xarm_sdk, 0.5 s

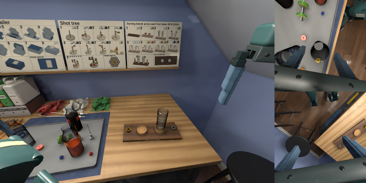R 337 -101 406, 0 0 -100, 0 100 0, 110. L 104 598 175, 14 -22 -97, -84 -55 0, 74. Base. Head 26 29. Camera 111 39 511, 79 38 -48, 43 -90 0
right.set_servo_cartesian([337.5, -101.0, 405.9, 179.9, 0.0, 180.0])
right.set_gripper_position(850)
left.set_servo_cartesian([104.1, 597.7, 175.0, -179.9, -15.0, -56.7])
left.set_gripper_position(570)
base.move(0.0, 0.0, 0.0)
head.move(25.8, 28.6)

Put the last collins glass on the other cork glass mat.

right.set_servo_cartesian([337.5, -100.9, 406.0, 179.9, 0.0, 180.0])
left.set_servo_cartesian([103.6, 597.9, 164.0, -179.8, -14.9, -56.8])
